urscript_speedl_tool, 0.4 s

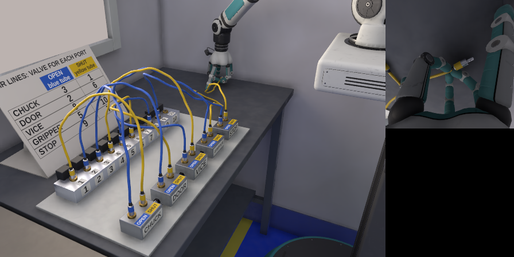R 123 566 1501, 0 100 0, 96 0 -29, 3, tips 0 -9 133, 105 -34 136, 5 7 133, -7 8 133, -103 -34 138. Base. Camera 1442, 0 47 88, 100 1 0

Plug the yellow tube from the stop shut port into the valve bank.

speedl(in_tool([-0.049, -0.008, -0.132, -0.01, 0.00, -0.50]), a=5)
rq_move(255)
set_thumb([0.000, -0.008, 0.008])
set_index([-0.008, 0.002, 0.005])
set_middle([0.003, 0.007, 0.006])
set_ring([-0.004, 0.006, 0.007])
set_little([0.004, 0.003, 0.005])
set_base([0.000, 0.000, 0.000])
